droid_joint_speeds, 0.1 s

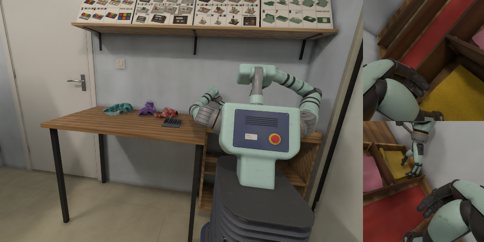R joints 128 62 -47 123 137 -125 116, 460 -64 1001, 0 0 -100, 94 35 0, 33, tips 13 16 105, 18 62 105, 3 62 105. L joints 98 39 -30 61 132 -118 -13, 674 93 842, 0 -1 -100, 6 100 -1, 34, tips 13 -16 104, 18 -62 105, 4 -62 105. Torso joints 52. Base. Camera -747 248 1158, 96 12 -27, 14 -99 6

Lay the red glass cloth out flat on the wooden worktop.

[0.00, 0.00, 0.00, 0.00, 0.00, 0.00, 0.00, 0.59, 0.000, 0.000, 0.000, 0.000, 0.000, 0.000, 0.000, 0.000, 0.000, 0.01, 0.04, 0.00, 0.04, 0.05, -0.02, 0.04, 0.58, 0.000, 0.000, 0.000, 0.000, 0.000, 0.000, 0.000, 0.000, 0.000, 0.000, 0.000, 0.000, 0.00]
